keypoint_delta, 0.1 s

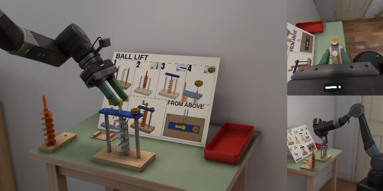R -87 332 1015, 58 75 -32, -48 0 -88, 36. Camera 531, -2 31 95, 100 5 0

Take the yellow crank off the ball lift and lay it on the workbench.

R500500499483500471518500533
